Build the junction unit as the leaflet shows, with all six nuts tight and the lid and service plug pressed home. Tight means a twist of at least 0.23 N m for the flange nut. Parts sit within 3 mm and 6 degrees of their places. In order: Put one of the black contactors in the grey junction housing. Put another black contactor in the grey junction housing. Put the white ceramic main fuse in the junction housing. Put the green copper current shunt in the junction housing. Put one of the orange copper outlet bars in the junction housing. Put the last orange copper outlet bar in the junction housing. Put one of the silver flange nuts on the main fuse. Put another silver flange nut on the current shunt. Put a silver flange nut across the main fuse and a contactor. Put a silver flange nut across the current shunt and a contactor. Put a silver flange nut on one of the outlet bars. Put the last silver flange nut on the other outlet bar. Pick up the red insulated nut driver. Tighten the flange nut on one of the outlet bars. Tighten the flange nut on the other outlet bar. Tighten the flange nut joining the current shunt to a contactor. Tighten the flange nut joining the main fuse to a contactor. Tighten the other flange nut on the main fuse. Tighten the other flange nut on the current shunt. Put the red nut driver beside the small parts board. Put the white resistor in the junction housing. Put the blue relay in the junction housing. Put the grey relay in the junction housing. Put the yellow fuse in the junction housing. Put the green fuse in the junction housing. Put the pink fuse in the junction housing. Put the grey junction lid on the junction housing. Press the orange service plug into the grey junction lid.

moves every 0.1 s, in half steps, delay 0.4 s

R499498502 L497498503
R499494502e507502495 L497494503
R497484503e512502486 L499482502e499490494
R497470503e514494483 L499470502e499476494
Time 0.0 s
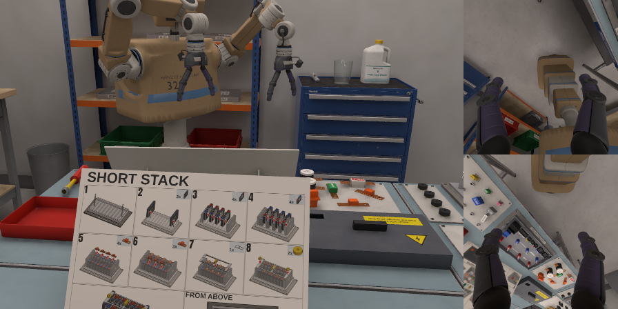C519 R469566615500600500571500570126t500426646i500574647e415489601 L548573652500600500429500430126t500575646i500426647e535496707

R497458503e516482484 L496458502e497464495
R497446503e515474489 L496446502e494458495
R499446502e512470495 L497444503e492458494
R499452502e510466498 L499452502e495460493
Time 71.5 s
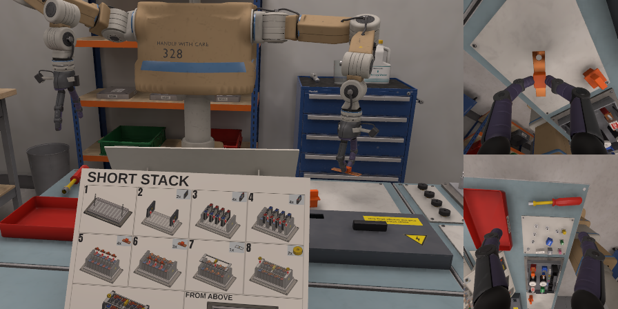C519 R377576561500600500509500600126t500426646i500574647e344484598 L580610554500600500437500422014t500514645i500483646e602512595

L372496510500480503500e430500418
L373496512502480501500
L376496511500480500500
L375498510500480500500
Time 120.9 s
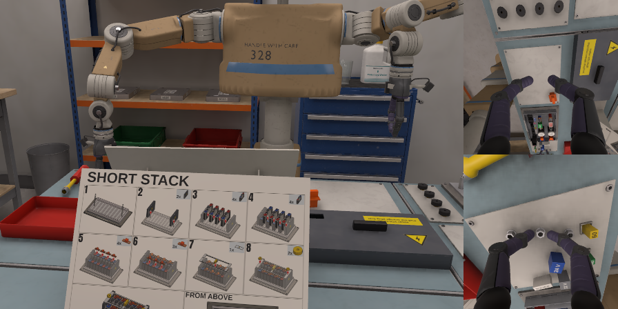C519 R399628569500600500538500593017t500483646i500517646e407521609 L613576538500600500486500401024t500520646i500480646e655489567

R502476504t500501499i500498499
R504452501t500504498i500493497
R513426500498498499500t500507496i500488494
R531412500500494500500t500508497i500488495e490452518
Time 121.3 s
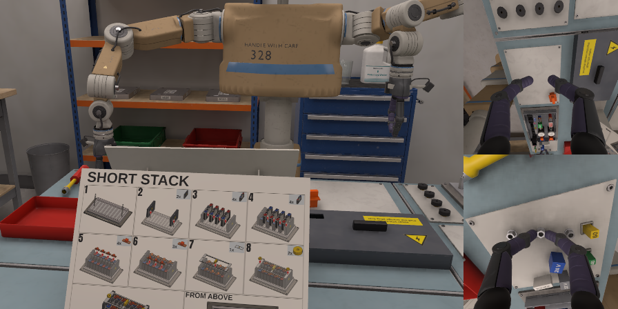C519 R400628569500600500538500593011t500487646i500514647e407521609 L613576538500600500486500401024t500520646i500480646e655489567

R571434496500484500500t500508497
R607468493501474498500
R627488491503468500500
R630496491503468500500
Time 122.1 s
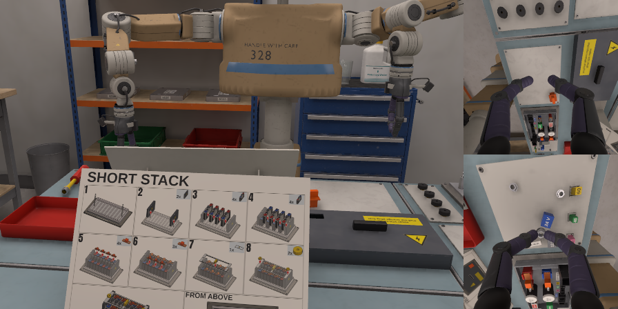C519 R424610566499600500517500598008t500488645i500512646e407512607 L613576538500600500486500401024t500520646i500480646e655489566

R630498491501468498500
R631498492501468498500
R629498493498468499500
R624498492498470499500
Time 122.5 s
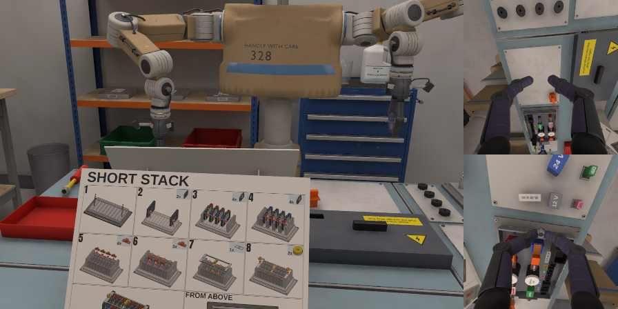C519 R452610564499600500493500600008t500488645i500512646e419513590 L613576538500600500486500401024t500520646i500480646e655489567

R617498494501472498500e605504449
R602500494501474498500e593500463
R565512497498482499500
R531522500498492499500
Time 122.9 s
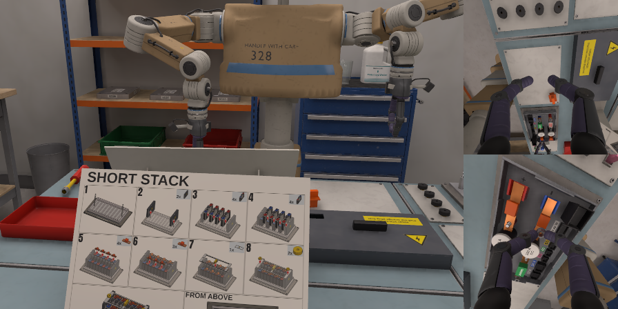C519 R480611561500600500469500595008t500488645i500512646e439515575 L613576538500600500486500401024t500520646i500480646e655489567

R509514502498498499500
hold
hold
R499498502
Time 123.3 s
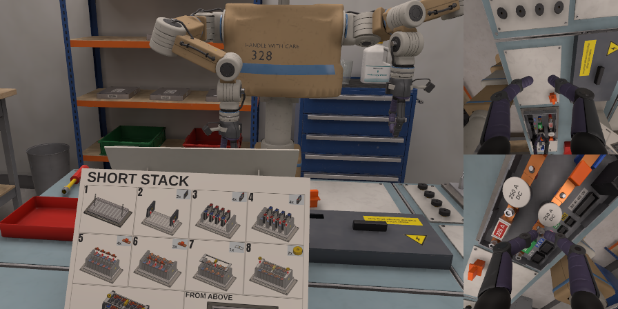C519 R499613559500600500455499589008t500488645i500512646e454517569 L614576538500600500486500401024t500520646i500480646e655489567

hold
hold
hold
hold
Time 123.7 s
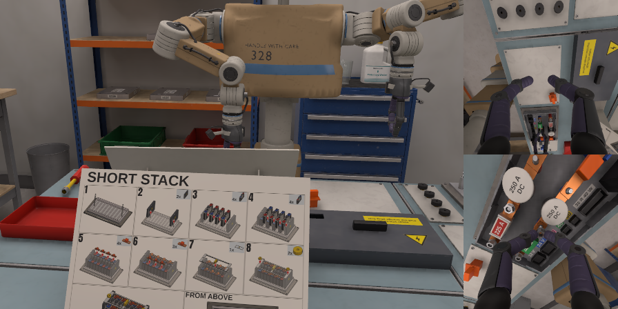C519 R499614559500600500454500589008t500488645i500512646e455518569 L614576538500600500486500401024t500520646i500480646e655489567

hold
R496500502
hold
R497504503
R497508503
R497508503
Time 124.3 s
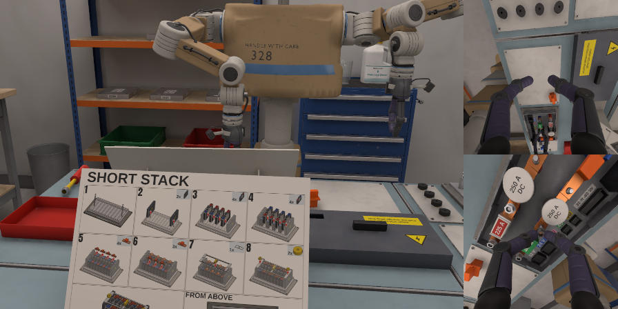C519 R499614559500600500454500589008t500488645i500512646e454518569 L614576538500600500486500401024t500520646i500480646e655489567

R499508502
R500506503
hold
R497498503
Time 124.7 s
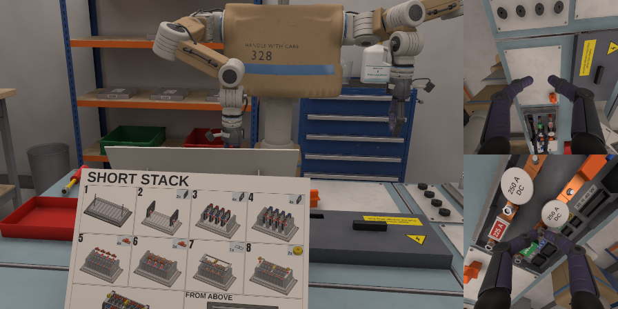C519 R499616559500600500454500589008t500488645i500512646e454519569 L614576538500600500486500401024t500520646i500480646e655489567

hold
hold
R499498502
R499498502500506500500
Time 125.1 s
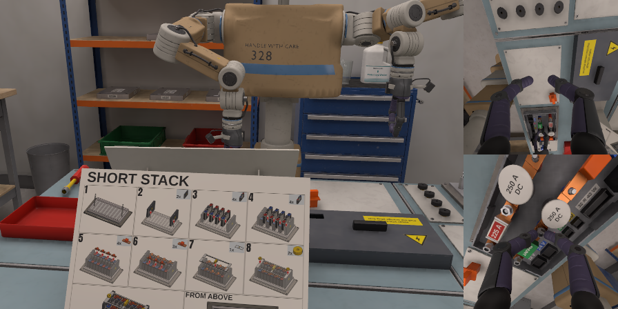C519 R499617559500600500454500589008t500488645i500512646e455520570 L614576538500600500486500401024t500520646i500480646e655489567

R499498502500538500500
R497498503500574500500
R497498503500598500500
R499498504499606502500
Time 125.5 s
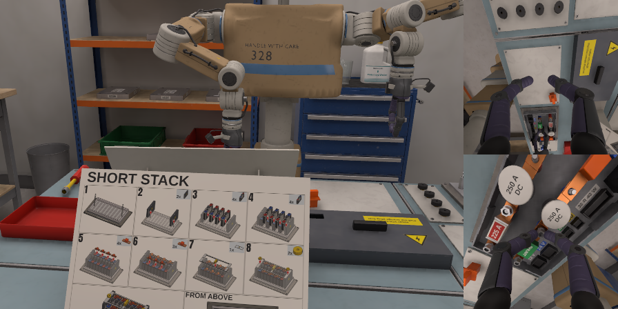C519 R499617559500600500456500590008t500488645i500512646e455520570 L614576538500600500486500401024t500520646i500480646e655489567

R499498504499608502500e502506501
R499498502500598500500e504494498
R499498502500562500500
hold
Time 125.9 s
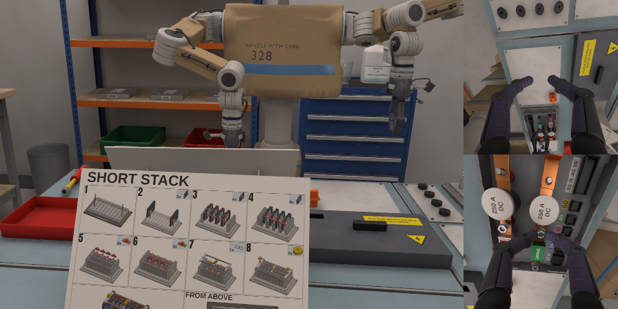C519 R499617559500600500520500598008t500488645i500512646e453524570 L614576538500600500486500401024t500520646i500480646e655489567

hold
hold
hold
hold
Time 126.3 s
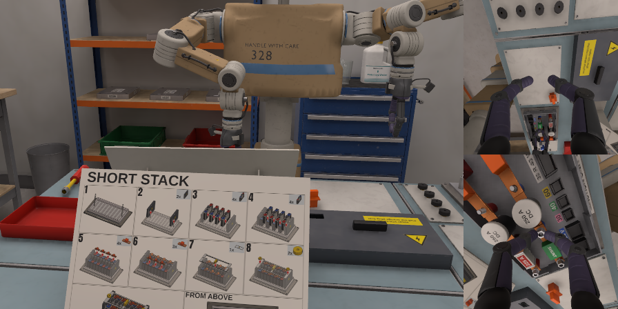C519 R499617559499600500563500578008t500488645i500512646e454523570 L614576538500600500486500401024t500520646i500480646e655489567

R496498505
hold
hold
R497498503
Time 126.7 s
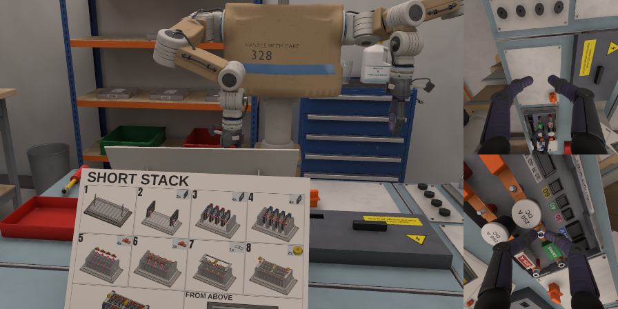C519 R499617559499600500562500578008t500488645i500512646e454523570 L614576538500600500486500401024t500520646i500480646e655489567

hold
Rt500506498i500492497
R497498503t500502499i500497499
Rt500499500i500501500
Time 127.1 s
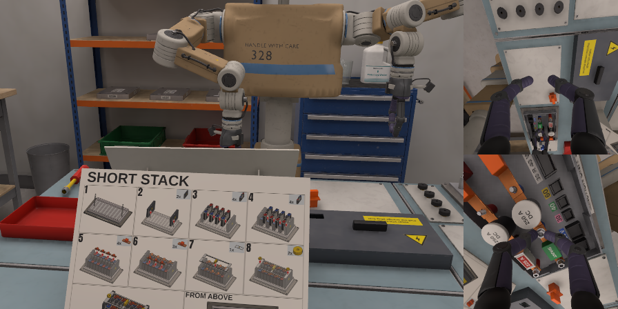C519 R499617559499600500562500578008t500488645i500512646e454523570 L614576538500600500486500401024t500520646i500480646e655489567

Rt500497500i500503500
Rt500497500i500503500
hold
Rt500498500
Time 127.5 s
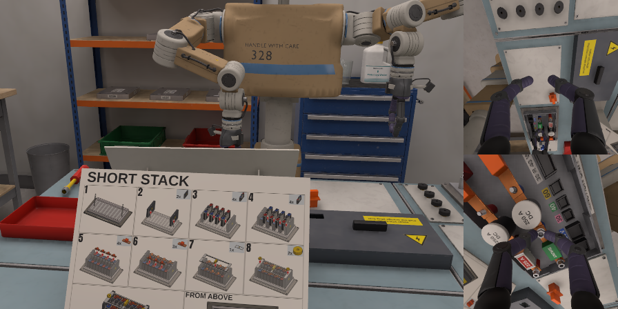C519 R499617559499600500562500578010t500487646i500513646e453523570 L614576538500600500486500401024t500520646i500480646e655489567

Rt500498500i500502500
hold
hold
Rt500499500
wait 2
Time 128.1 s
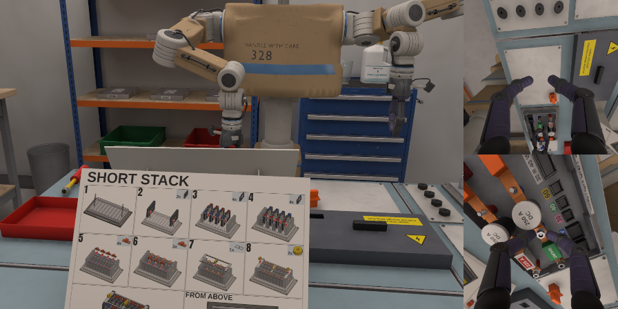C519 R499617559499600500562500578019t500482646i500517646e453523570 L614576538500600500486500401024t500520646i500480646e655489567

R495476503i500501500
R485454503500498500500e483458499
R448452501500486500500e458444507
R409466497500474500500e425454524
R383482496501468498500e407468540
R368492496501464498500e400484552
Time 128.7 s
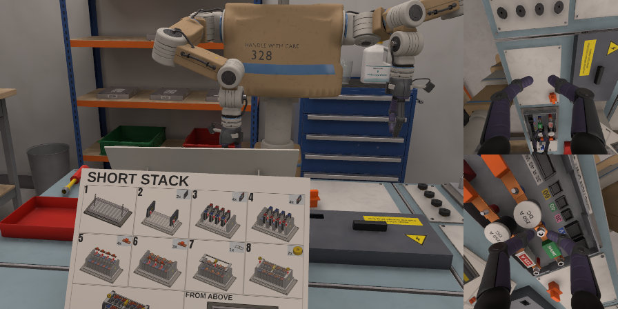C519 R498613559500600500562500579020t500482646i500518646e452519570 L614576538500600500486500401024t500520646i500480646e655489567

R366498498500462500500e405494561 Le498508499
R368498496500462500500
R366496495500460500500
R365498497499460502500
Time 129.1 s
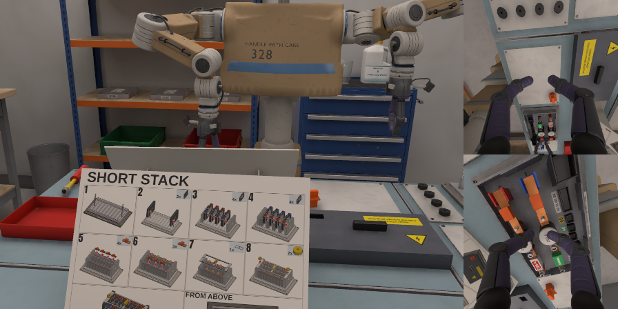C519 R474608558500600500542500591020t500482646i500518646e432512579 L613576538500600500486500401024t500520646i500480646e655489567

R365498497499460502500
R368498496499462502500
R368496496499462502500
R366496495499460502500
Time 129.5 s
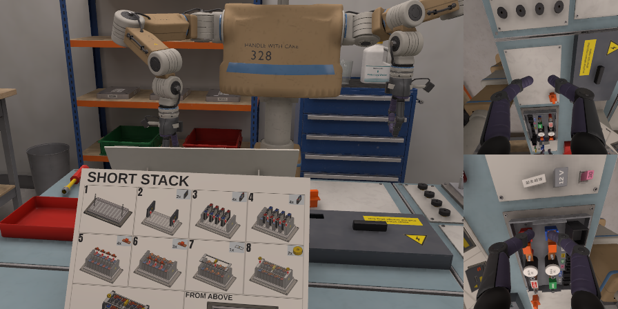C519 R445608558501600500515500599020t500482646i500518646e416510594 L613576538500600500486500401024t500520646i500480646e655489567

R372500495499462502500
R379506495500464503500
R412524497499472504500e513534485
R447542498497482503500e514548480
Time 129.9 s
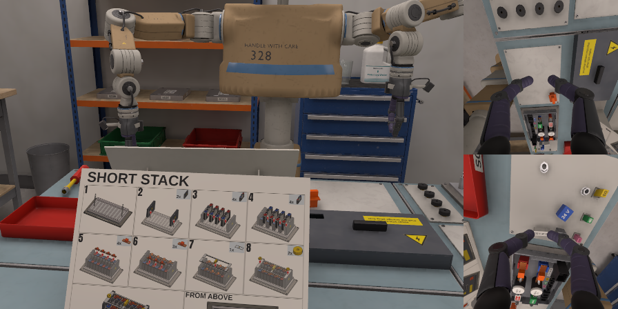C519 R416609557501600500486500599020t500482646i500518646e410510602 L613576538500600500486500401024t500520646i500480646e655489567

R477544502
R497534500
R503520503
R503510503
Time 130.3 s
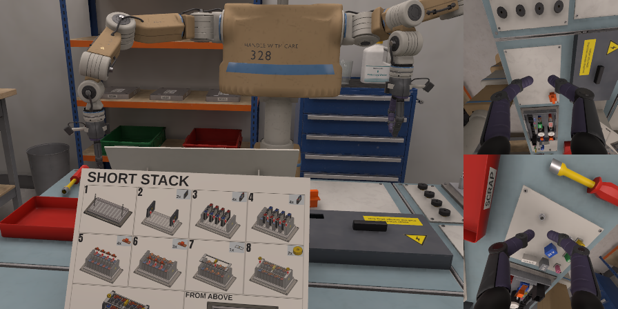C519 R396614556501600500467500594020t500482646i500518646e411515600 L613576538500600500486500401024t500520646i500480646e655489567

R504504501
R504502501
hold
hold
